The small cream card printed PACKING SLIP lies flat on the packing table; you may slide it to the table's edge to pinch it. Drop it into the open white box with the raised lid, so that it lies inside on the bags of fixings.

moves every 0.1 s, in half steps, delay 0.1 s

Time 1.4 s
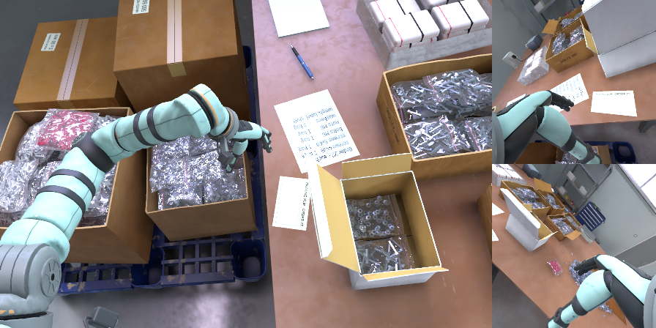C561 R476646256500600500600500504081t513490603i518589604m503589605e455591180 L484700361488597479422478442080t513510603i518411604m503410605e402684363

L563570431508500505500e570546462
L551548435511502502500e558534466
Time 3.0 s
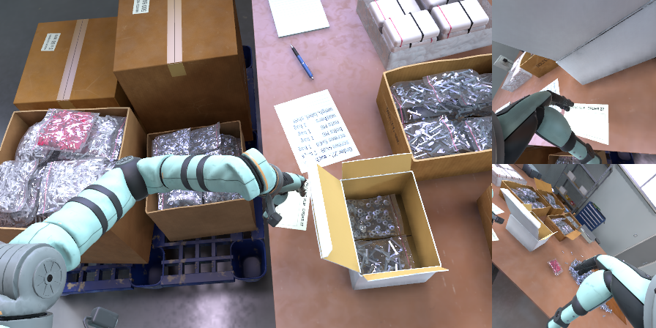C561 R475646256500600500600500505081t513490603i518589604m503589605e455591180 L499716344484598487422479441080t513510603i518411604m503410605e420695353

L500542500
L498538499
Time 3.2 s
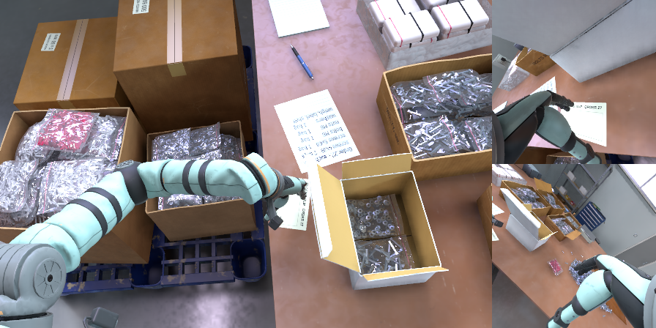C561 R475646256499600500600501505081t513490603i518589604m503589605e455591180 L499722345483598487422479441080t513510603i518411604m503410605e419697352

L498530499
L498522496
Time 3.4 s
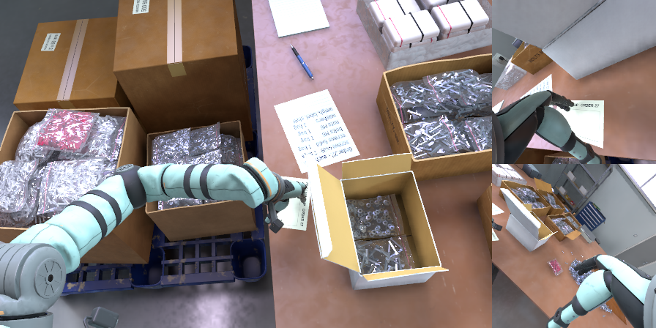C561 R475646256499600500600501505081t513490603i518589604m503589605e455591180 L499726345483598487422479441080t513510603i518411604m503410605e418700350

L497510498
L497504498
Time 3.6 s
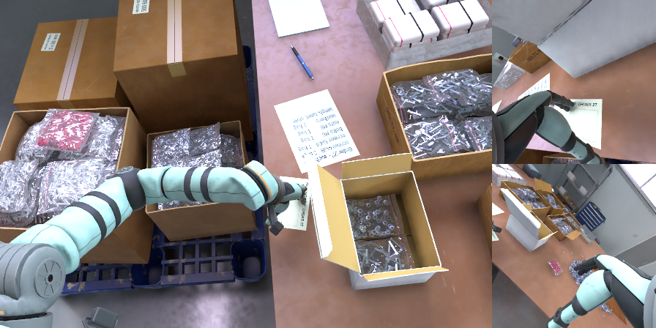C561 R475646256500600500600500505081t513490603i518589604m503589605e455591180 L499728345484598487422480440080t513510603i518411604m503410605e417701350

hold
hold
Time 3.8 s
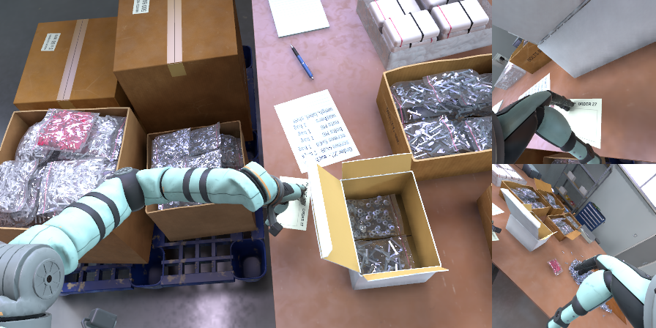C561 R475646256500600500600500504081t513490603i518589604m503589605e455591180 L499728345484598488422480440080t513510603i518411604m503410605e417701350

L483502496
L464502493m500500501
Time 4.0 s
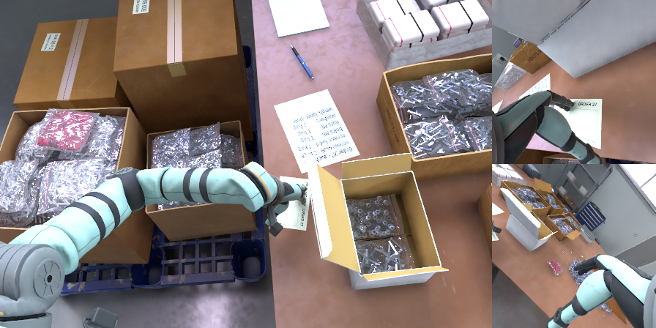C561 R475646256499600500600501505081t513490603i518589604m503589605e455592180 L498728345485598488422480440080t513510603i518411604m504410604e417701350

L451502495
L447502494m499504502e459506505
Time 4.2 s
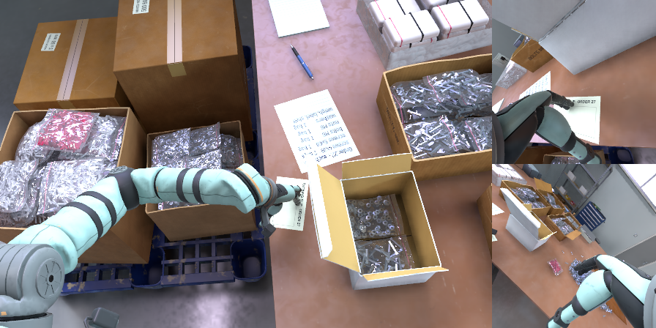C561 R476646256499600500600501505081t513490603i518589604m503589605e455592180 L494728344485598488422481441080t513510603i518411604m504407604e413701351

L454502494m499505502
L467502496m499506502
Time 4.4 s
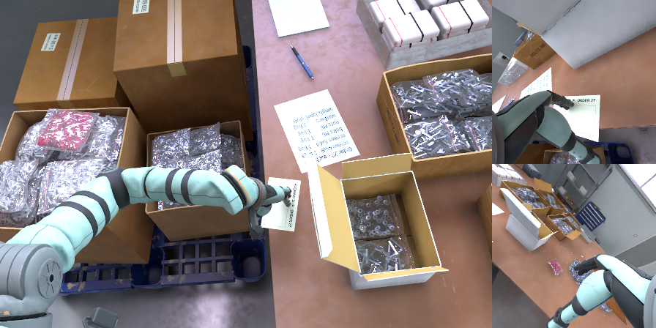C561 R475646256500600500600500505081t513490603i518589604m503589605e455591180 L489728344485598488422481440080t513510603i518411604m504406604e408702351

L483504496m499507502
L492504497m499508502
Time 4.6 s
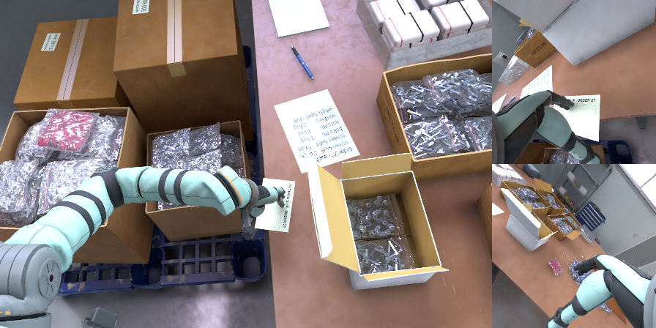C561 R475646256500600500600500505081t513490603i518589604m503589605e455591180 L486728343485598488422481441080t513510603i518411604m504407605e405702352

hold
Lm499509502
hold
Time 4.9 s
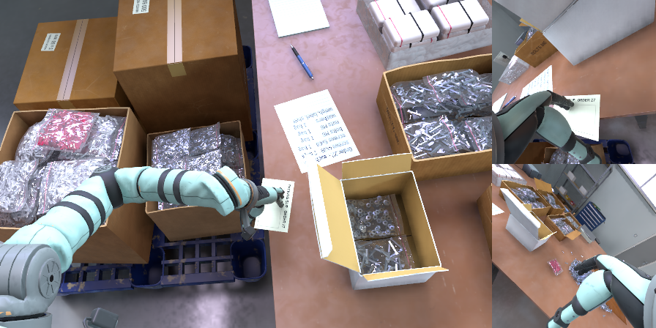C561 R475646256499600500600501504081t513490603i518589604m503589605e455592180 L486728343485598488422481440080t513510603i518411604m504407605e405702352

L489504498m498509502
L485502498499498502500
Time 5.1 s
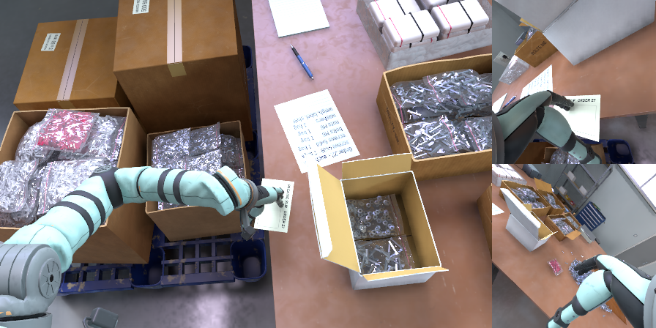C561 R475646256500600500600500505081t513490603i518589604m503589605e455591180 L486728343485598488422481440080t513510603i518411604m503410605e405702352

L489492495502498497500m499505501
L492482495508500491500
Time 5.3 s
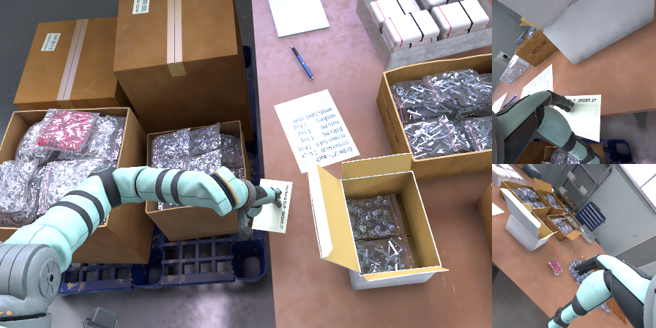C561 R475646256500600500600500505081t513490603i518589604m503589605e455592180 L485728343485598489422482440080t513510603i518411604m503413606e403702352

L494482491515500481500m501498500
L493490488519500474500m501495499
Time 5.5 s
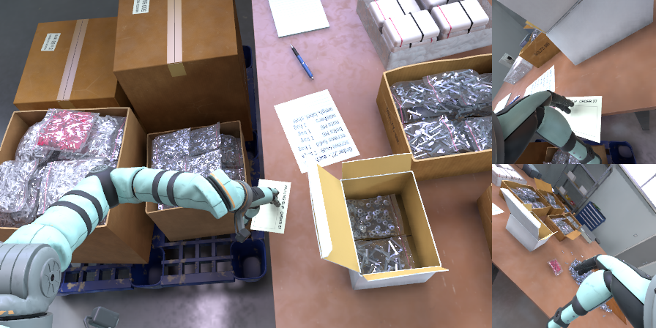C561 R476646256499600500600501505081t513490603i518589604m503589605e455592180 L484726343489599492422486439080t513510603i518411604m502416606e402702352

L491498487522500474500m501495499
L491502487522500474500
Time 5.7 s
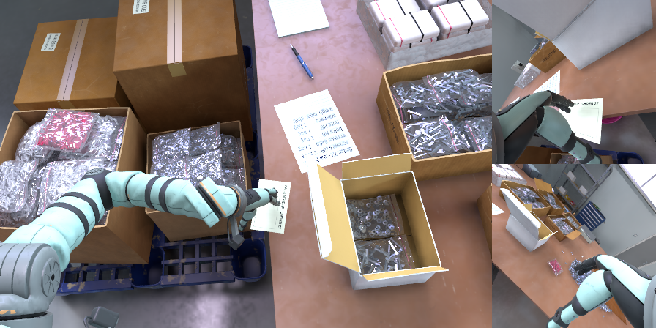C561 R475646256499600500600501504081t513490603i518589604m503589605e455591180 L484726342499600499421498439080t513510603i518411604m503414606e398704351

L491504487521500471500
L493506488521500471500
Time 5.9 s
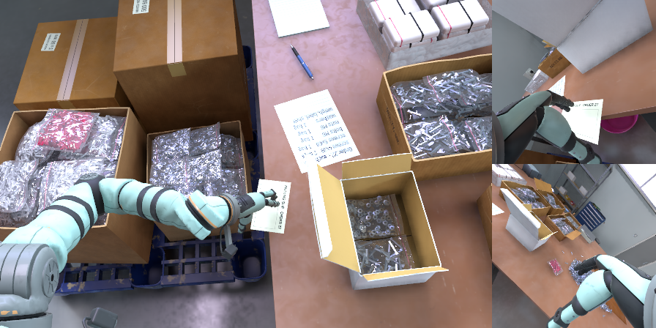C561 R475646256500600500600500504081t513490603i518589604m503589605e455591180 L484726341509599508421512439080t513511603i518411604m503411606e394706349

L494506491523500472500
L494506491523500472500
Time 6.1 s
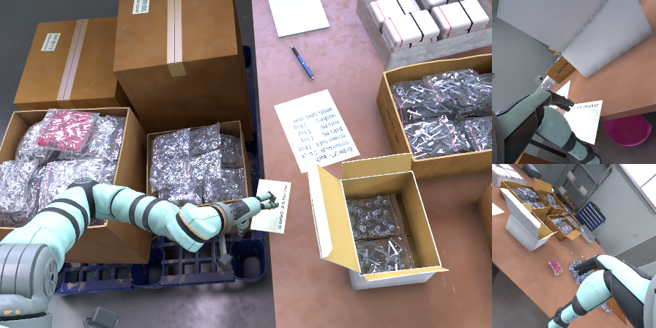C561 R475646256499600500600501504081t513490603i518589604m503589605e455591180 L483727341520597516424525441080t513511603i518411604m503411605e389707347

L493506493521500471500
L494508494522500469500
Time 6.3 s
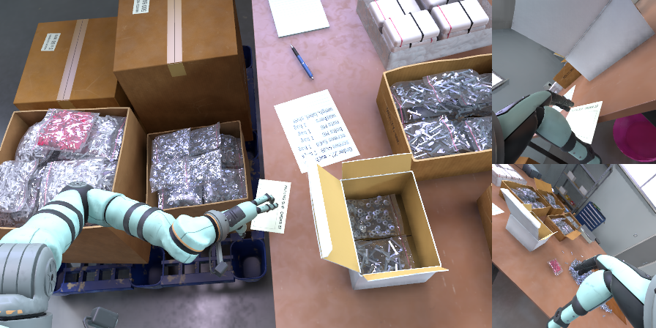C561 R475646256499600500600501505081t513490603i518589604m503589605e455591180 L483728340530592524427538443080t513511603i518411604m503411605e385708346

L496510495524500470500
L495510497523500472500
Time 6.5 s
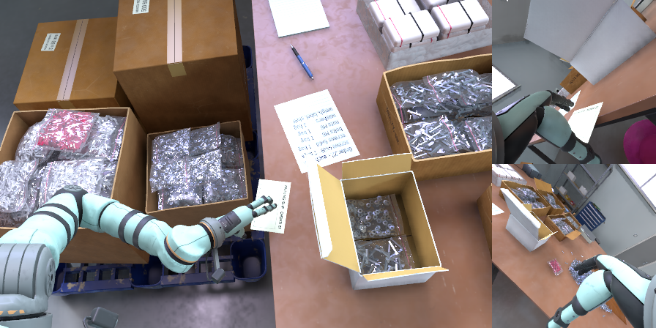C561 R475646256500600500600501505081t513490603i518589604m503589605e455591180 L483729340540586531432551447080t513511603i518411604m503411605e381709344

L497508498521500471500e483506489
L497508498522500469500e490508489
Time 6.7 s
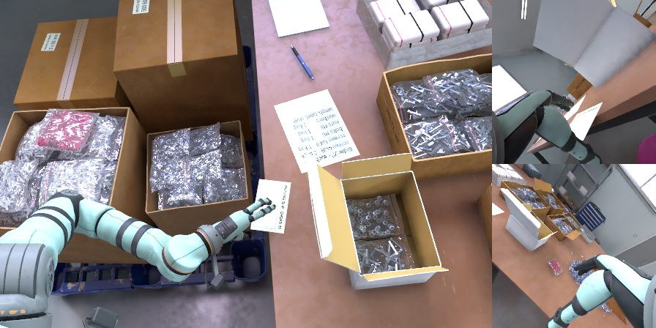C561 R475646256499600500600501505081t513490603i518589604m503589605e455591180 L483730340549578538438562452080t513511603i518411604m503411605e378710342

L497508498524500470500
L498508499523500472500
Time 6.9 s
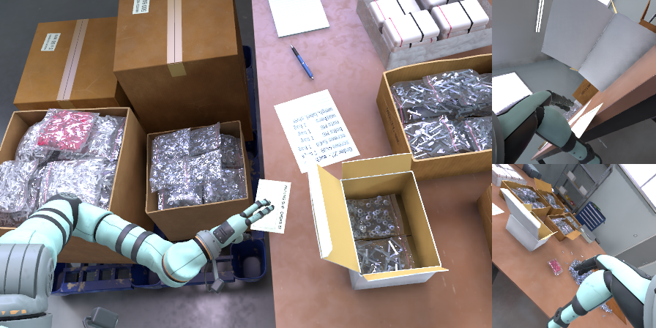C561 R475646256500600500600500505081t513490603i518589604m503589605e455592180 L483731340558569544446573458080t513511603i518411604m503411605e377711341

L500506500523500472500
L500504500523500472500
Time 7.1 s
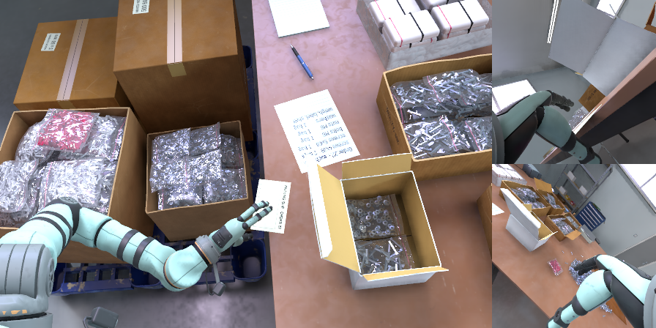C561 R475646256500600500600500505081t513490603i518589604m503589605e455592180 L483732340564558550454581464080t513511603i518411604m503411605e376713339

L500504500521500471500
L500506500521500471500
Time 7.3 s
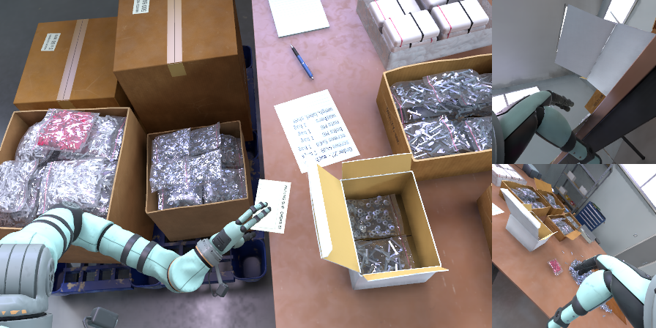C561 R475646256500600500600500505081t513490603i518589604m503589605e455592180 L483732340570546554463589472080t513511603i518411604m503411605e377714337

L500506500523500472500
L502504501521500475500
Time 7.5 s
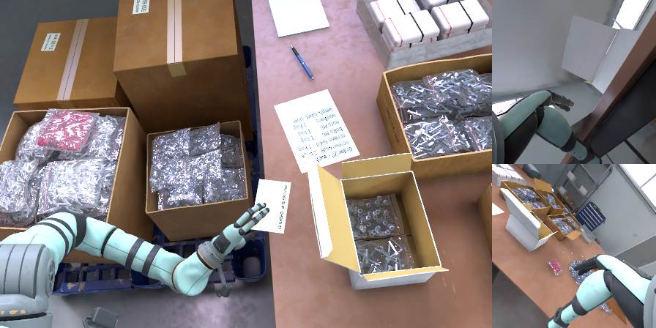C561 R475646256500600500600500505081t513490603i518589604m503589605e455592180 L484733340575533558474594479080t513511603i518411604m503411605e378717335

L502500501515500481500
L498500499509500487500
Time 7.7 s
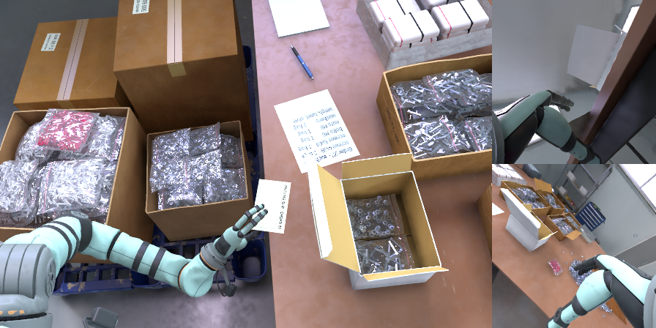C561 R475646256500600500600500505081t513490603i518589604m503589605e455592180 L484733341577521560483598487080t513511603i518411604m503411605e381718333

L499498497504500493500
hold
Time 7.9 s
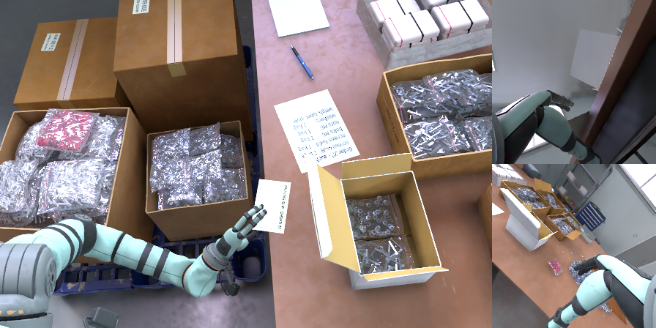C561 R475646256500600500600500505081t513490603i518589604m503589605e455592180 L484733341578514560489599491080t513511603i518411604m503411605e382720331

hold
L496496500t500498501i500502501m500502500
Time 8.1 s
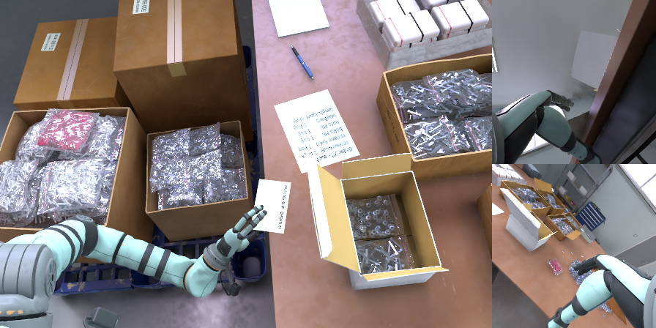C561 R475646256500600500600500505081t513490603i518589604m503589605e455592180 L484733341578514561490599491080t513511603i518411604m503411605e383720331

L494496498t500495501i500505501m500504500
L495496497m500505500
